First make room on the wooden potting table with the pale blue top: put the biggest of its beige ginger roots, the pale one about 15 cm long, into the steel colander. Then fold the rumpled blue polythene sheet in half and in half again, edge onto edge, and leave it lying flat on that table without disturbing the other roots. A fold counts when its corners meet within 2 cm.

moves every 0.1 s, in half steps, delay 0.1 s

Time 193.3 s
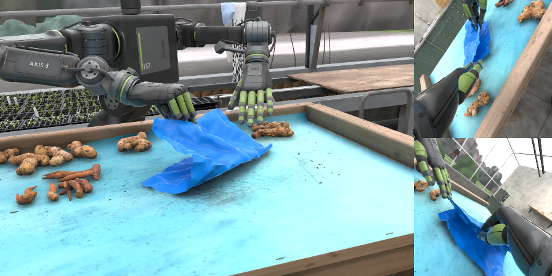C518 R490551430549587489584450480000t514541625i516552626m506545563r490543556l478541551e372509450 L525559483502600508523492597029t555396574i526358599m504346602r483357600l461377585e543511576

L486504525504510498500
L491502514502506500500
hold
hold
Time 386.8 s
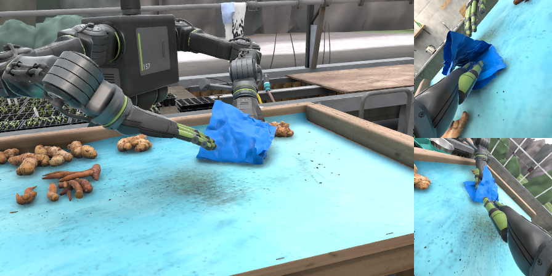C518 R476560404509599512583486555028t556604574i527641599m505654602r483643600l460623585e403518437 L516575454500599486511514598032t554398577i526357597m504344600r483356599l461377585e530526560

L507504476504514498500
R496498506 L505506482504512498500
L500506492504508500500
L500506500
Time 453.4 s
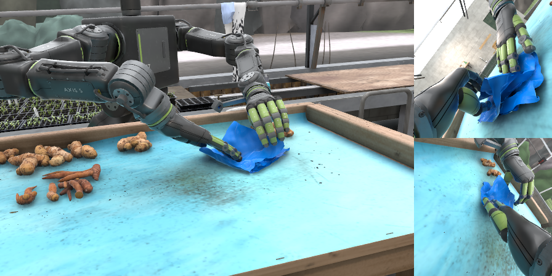C518 R490572422503600494585501552031t556604574i526644596m504657598r482644599l460623585e400518438 L528561431520574435521562576031t514476625i522430625m504431625r487431622l473428609e526521554

Li501501500
Lt500498500i500501500m500502500l500501500
Li500501500
Li500501500
Lt500498500i500501500m500502500
Li500501500
Li500501500
Lt500498500i500501500m500502500
Li500501500
Li500501500
Lt502490500i500505500m500502500
Li500505500
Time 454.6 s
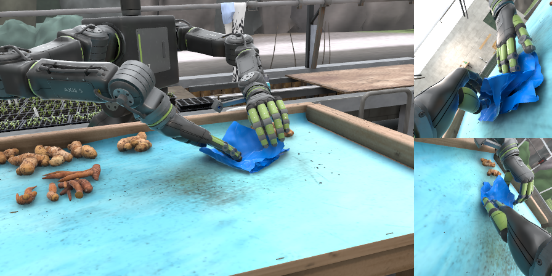C518 R490572422503600494585501552031t556604574i526644596m504657598r482644599l460623585e400518438 L528561431520574435521562576021t515471625i522433625m504436625r487432622l472430609e526521554

Li499505500
Li499505500
Li499505500
Li500505500
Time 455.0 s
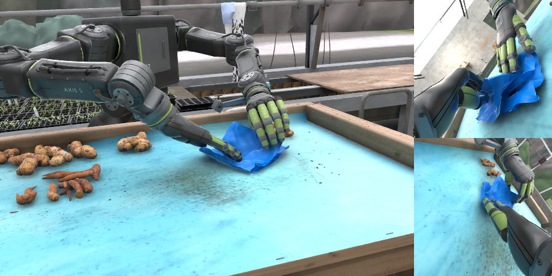C518 R490572422503600494585501552031t556604574i526644596m504657598r482644599l460623585e400518438 L528561431520574435521562576008t516461625i521439625m504438625r487432622l472430609e526521554

hold
hold
hold
hold
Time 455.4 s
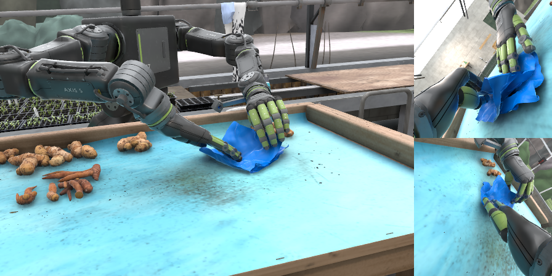C518 R490572422503600494585501552031t556604574i526644596m504657598r482644599l460623585e400518438 L528561431520574435521562576005t516461625i521444625m504438625r487432622l472430609e526521554

hold
hold
hold
hold
hold
hold
hold
Li500502500
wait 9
L502496502
L504496502
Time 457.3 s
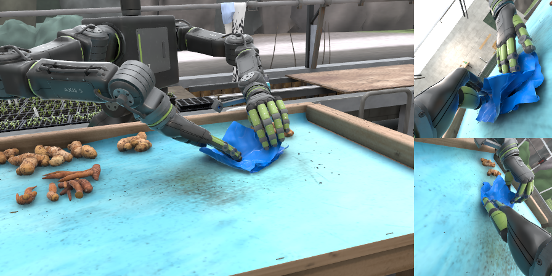C518 R490572422503600494585501552031t556604574i526644596m504657598r482644599l460623585e400518438 L528561431520574435521562576005t516461625i521446625m504438625r487432622l472430609e526521554

L504496502
L506496500
L508494500
L508494500
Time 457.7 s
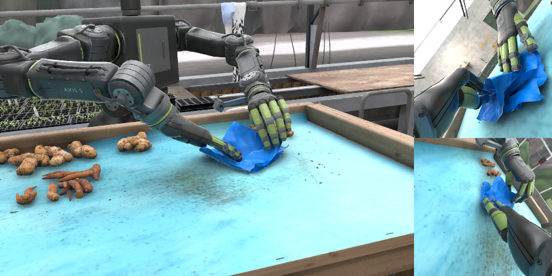C518 R490572422503600494585501552031t556604574i526644596m504657598r482644599l460623585e400518438 L529560430519574435521562576004t516461625i521446625m504438625r487432622l472430609e525522554

L508494502
L508494502
L510494501
L510496501
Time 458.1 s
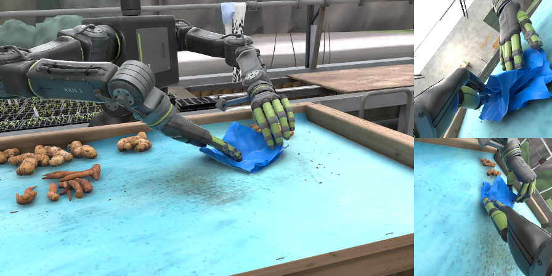C518 R490572422503600494585501552031t556604574i526644596m504657598r482644599l460623585e400518438 L531560430519574435521562576004t516461625i521446625m504438625r487432622l472430609e525522554

L508496502
L508494502
L506494502
L502496502
